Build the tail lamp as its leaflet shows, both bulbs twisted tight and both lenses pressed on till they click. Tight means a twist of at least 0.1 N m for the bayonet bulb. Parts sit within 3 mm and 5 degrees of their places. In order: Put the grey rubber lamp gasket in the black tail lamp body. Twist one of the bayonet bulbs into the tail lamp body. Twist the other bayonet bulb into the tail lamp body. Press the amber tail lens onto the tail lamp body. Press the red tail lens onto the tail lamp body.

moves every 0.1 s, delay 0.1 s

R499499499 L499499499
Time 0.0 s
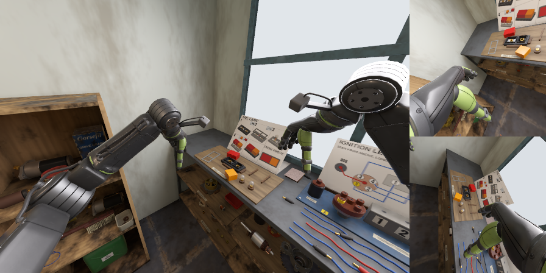C524 R565553336500600500497500600096t515488623i521606624m504606625r487607622l472604602e613558288 L478571363500600500502500400096t515512623i521394624m504394625r487393622l472396602e421561306

B503500497
B510501489
B519503478
B529504468
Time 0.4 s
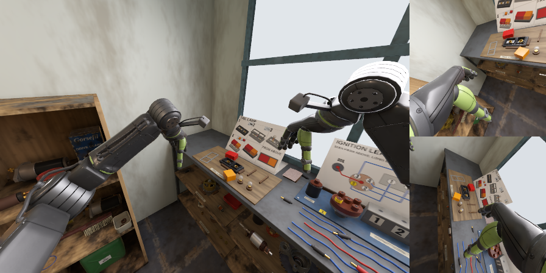C523 R565552336500600500497500600096t515488623i521606624m504606625r487607622l472604602e613558289 L478570364500600500502500400096t515512623i521394624m504394625r487393622l472396602e421561307

B538505459
B545505451
B550506445
B554506441
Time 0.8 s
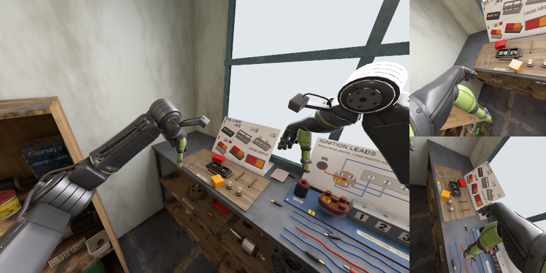C523 R565552336500600500497500600096t515488623i521606624m504606625r487607622l472604602e613558289 L478571364500600500502500400096t515512623i521394624m504394625r487393622l472396602e421561306

B556506438
B556505438
B554505440
B551506443
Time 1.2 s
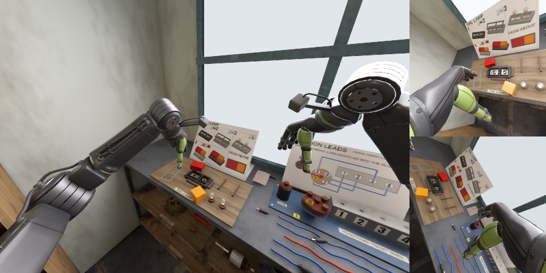C524 R565553336500600500497500600096t515488623i521606624m504606625r487607622l472604602e612558287 L478571363500600500502500400096t515512623i521394624m504394625r487393622l472396602e420561301

B546506449
B540505457
R499498497 B531503466
B522502475
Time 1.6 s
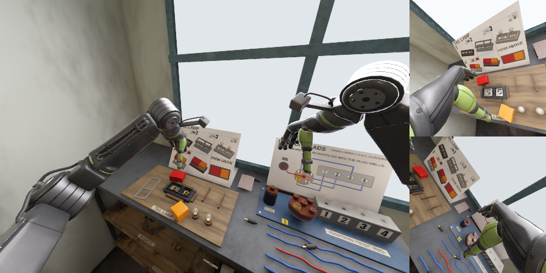C524 R565553335500600499497501600096t515488623i521606624m504606625r487607622l472604602e613558286 L478571363500600499502499400096t515512623i521394624m504394625r487393622l472396602e420561302

B512502486
hold
hold
hold
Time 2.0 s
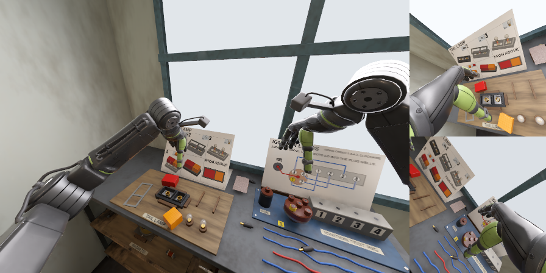C524 R565552335500600500497500600096t515488623i521606624m504606625r487607622l472604602e613558287 L478571362499600500502500400096t515512623i521394624m504394625r487393622l472396602e421561305

hold
hold
hold
hold
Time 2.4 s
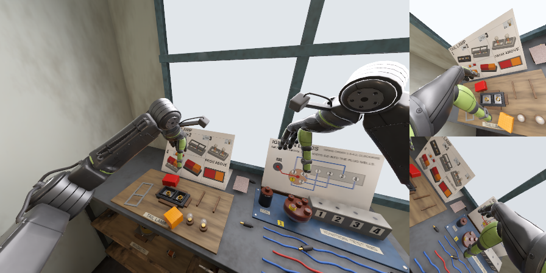C524 R565553336500600500497500600096t515488623i521606624m504606625r487607622l472604602e613558288 L478571363499600500502500400096t515512623i521394624m504394625r487393622l472396602e421561306

hold
hold
R499499499 L499499499i499500500m500505500r500501500
Li497500500m500529496r500518501l500505503
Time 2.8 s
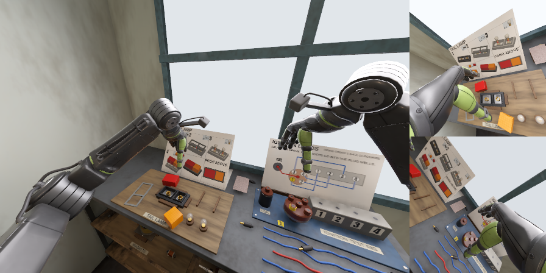C524 R565552336500600500497500600096t515488623i521606624m504606625r487607622l472604602e613558288 L478571363500600500502500400096t515512623i521394624m504394625r487393622l472396602e421561306

Li496500500m501553477r501547490l503533506
Li495500500m502551460r502562461l507560489
Lm502529457r502542450l507556459
Lm501509473r501515459l502527455
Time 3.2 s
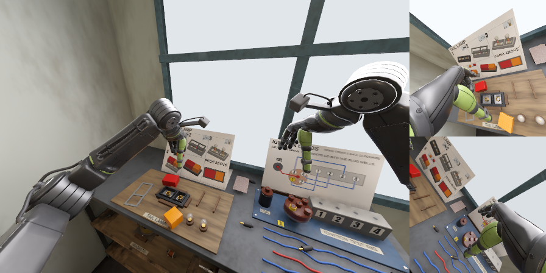C524 R565553336500600500497500600096t515488623i521606624m504606625r487607622l472604602e613558288 L478571363500600500502500400076t515512623i517395624m505447602r488444608l476434607e421561306

Lm500501490l501504471
Lm500501497l500498490
hold
hold
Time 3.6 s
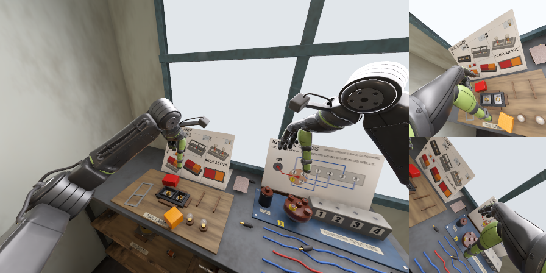C524 R565553336500600500497500600096t515488623i521606624m504606625r487607622l472604602e613558288 L478571363500600500502500400072t515512623i515395624m506457575r490459567l478461560e421561306

hold
L486508501500501500500t500492502i500514502
L472518504500503500500t500488501i500517498
L462525507500504500500t500487501i500515496
L459527508500504500500t500490498i501513484
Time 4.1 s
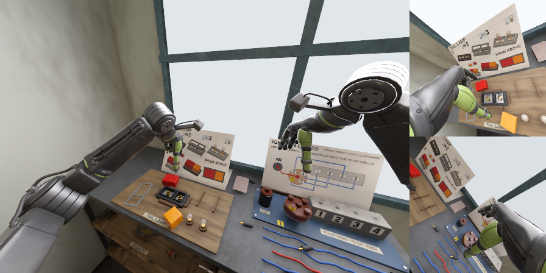C524 R565553336500600500497500600096t515488623i521606624m504606625r487607622l472604602e613558288 L473575364499600500500500400058t515505625i515408625m506457575r490459567l478461560e416564304

L458529508500504499500t500491492i501511485
L457530508500504499500t500488484i501510489
L457529508500504500500t500490485i501510497
L457528508501504500500t501489490i502512500
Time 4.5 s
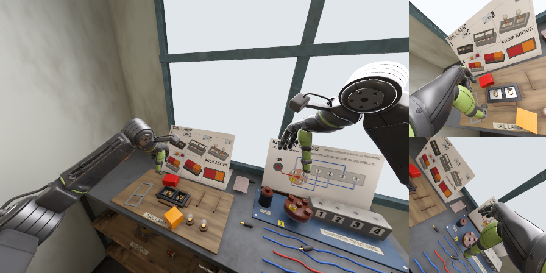C524 R565553336500600500497500600096t515488623i521606624m504606625r487607622l472604602e613558288 L458586367500600499495499400037t516492620i516423609m506457575r490459567l478461560e404572296

L458528507501504500500t501489496i500505500
L458530507500504500500t501490499i500505500e480509481
L458529507500504500500t501491500i500503500
L459529507500504500500t501494500
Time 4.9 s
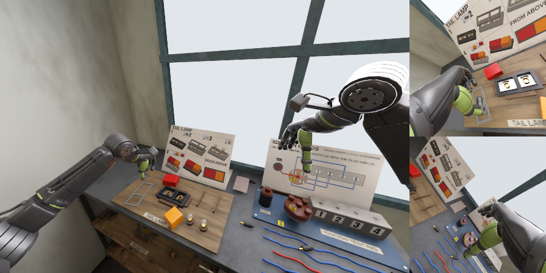C524 R565553336500600500497500600096t515488623i521606624m504606625r487607622l472604602e613558288 L437600372500600500488500401016t517476607i517434608m506457575r490459567l478461560e395578288

L461529507501504500500t500501499i501506498m500499499r501500499l501500499
L465531506501504500500t500501500i500501500m500499500
L475532504t500500499i500501499
L487532502500501500500t501491497i501507497m500500498r500500498l500500498
